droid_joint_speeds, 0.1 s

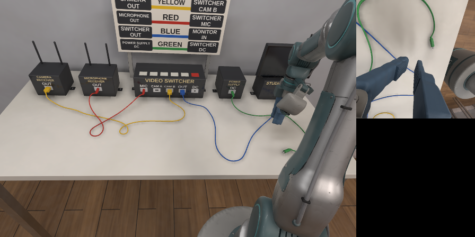R joints 2 19 107 -1 64 -98, 485 -17 99, -18 -1 -98, -98 -12 18, 19. Torso joints 34. Base. Camera -204 184 637, 71 19 -68, 31 -95 5

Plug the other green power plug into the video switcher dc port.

[0.06, -0.07, 0.14, -0.16, -0.04, -0.52, 0.79, 0.000, 0.000, 0.000, 0.00]
